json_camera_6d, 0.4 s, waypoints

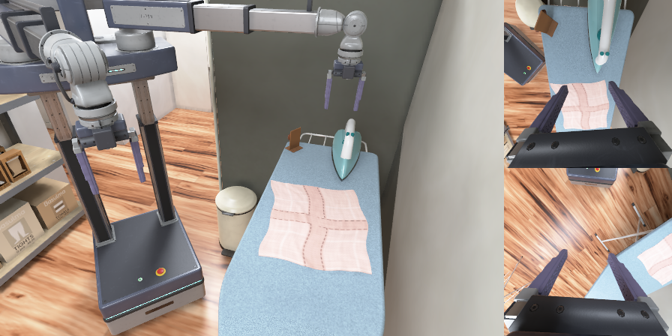R -275 28 618, 0 83 56, 89 -25 38, 80. L 285 -199 957, 0 83 55, 98 10 -15, 80. Camera 1509, 0 -83 -56
{"right": {"position": [-0.275, 0.028, 0.618], "rotation": [-0.452, -0.496, 0.741, 0.892, -0.251, 0.376], "gripper": 0.080}, "left": {"position": [0.285, -0.199, 0.957], "rotation": [0.178, -0.543, 0.821, 0.984, 0.097, -0.149], "gripper": 0.080}}

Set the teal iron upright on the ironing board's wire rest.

{"right": {"position": [-0.275, 0.028, 0.618], "rotation": [-0.452, -0.495, 0.742, 0.892, -0.252, 0.375], "gripper": 0.080}, "left": {"position": [0.360, -0.247, 1.030], "rotation": [0.303, -0.530, 0.792, 0.953, 0.169, -0.251], "gripper": 0.080}}
